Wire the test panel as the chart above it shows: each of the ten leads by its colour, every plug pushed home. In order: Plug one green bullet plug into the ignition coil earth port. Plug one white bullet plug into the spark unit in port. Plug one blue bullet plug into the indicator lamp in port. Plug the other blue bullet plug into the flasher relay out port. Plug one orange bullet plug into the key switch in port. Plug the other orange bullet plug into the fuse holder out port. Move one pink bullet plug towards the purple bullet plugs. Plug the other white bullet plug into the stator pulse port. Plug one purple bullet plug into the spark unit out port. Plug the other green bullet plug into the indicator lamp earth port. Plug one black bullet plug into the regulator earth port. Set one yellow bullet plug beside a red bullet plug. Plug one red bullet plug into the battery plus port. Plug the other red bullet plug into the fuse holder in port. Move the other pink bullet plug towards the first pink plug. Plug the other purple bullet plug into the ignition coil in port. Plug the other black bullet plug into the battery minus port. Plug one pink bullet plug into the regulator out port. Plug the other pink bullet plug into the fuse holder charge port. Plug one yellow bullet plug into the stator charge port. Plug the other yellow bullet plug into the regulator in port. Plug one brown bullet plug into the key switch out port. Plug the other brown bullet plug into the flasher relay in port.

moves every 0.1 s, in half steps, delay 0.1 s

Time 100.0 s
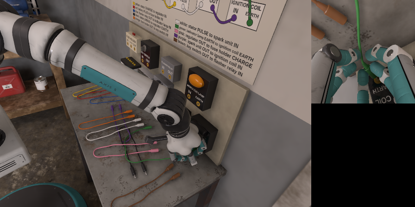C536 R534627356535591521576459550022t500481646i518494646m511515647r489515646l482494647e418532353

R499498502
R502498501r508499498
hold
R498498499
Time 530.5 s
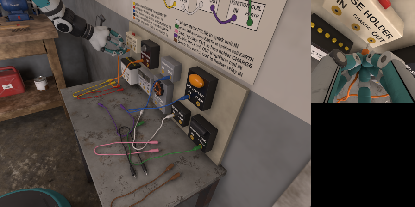C536 R467583464578553533533510406007t500489646i508497644m508509646r496510645l490495646e378473389

R504494499495504507500
R503494499498504506500
R504494499498504506500
R505496498497504508500
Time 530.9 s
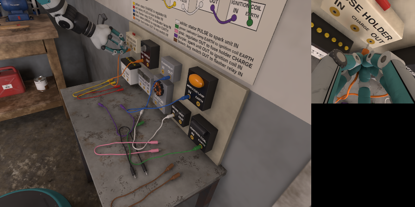C536 R468583464577557530531509405007t500489646i508497644m508509646r496510645l490495646e378473389

R504496499497504508500
R504494499498504506500
R503496499
R503498499
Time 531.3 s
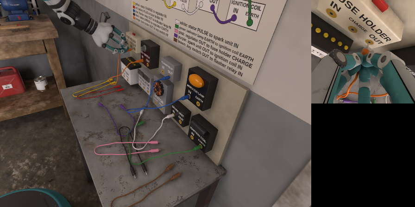C536 R469582464574561527527508404007t500489646i508497644m508509646r496510645l490495646e378473389

hold
R503498497
R503498499
R503498499
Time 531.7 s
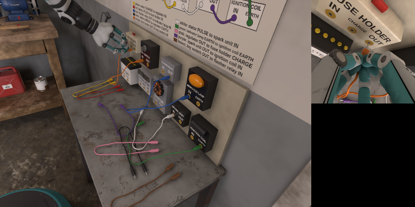C536 R469582465574561526527508404007t500489646i508497644m508509646r496510645l490495646e378473389

R503498499
hold
R503498499
hold
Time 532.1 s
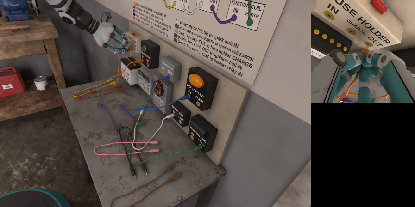C536 R470582465574561526527508404007t500489646i508497644m508509646r496510645l490495646e378474390

R503496499
R503496499
R503498499
R504498499
